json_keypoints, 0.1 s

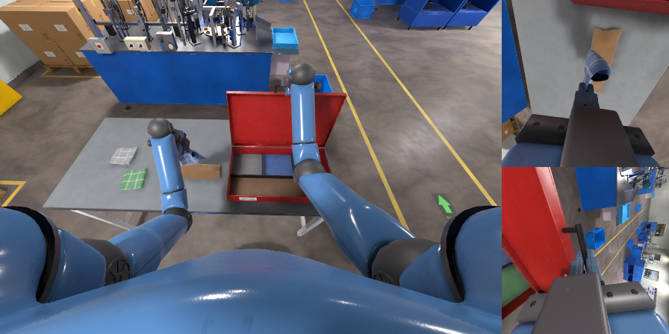R 808 -169 1225, 78 -2 -63, 63 -2 78, 10. L 583 304 1045, 33 -2 -95, -94 3 -33, 3. Base. Head 0 58. Camera 99 1 1671, 53 0 -85, 0 -100 0
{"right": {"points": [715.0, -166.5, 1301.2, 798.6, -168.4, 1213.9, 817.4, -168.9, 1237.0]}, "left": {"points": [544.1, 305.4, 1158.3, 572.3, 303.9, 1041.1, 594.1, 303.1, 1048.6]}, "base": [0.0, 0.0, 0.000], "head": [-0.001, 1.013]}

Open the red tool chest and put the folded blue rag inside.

{"right": {"points": [714.7, -167.3, 1301.5, 799.7, -169.3, 1215.8, 816.3, -169.7, 1236.4]}, "left": {"points": [543.6, 304.9, 1158.5, 573.6, 303.3, 1041.9, 592.5, 302.7, 1048.5]}, "base": [-0.1, -0.1, 0.000]}
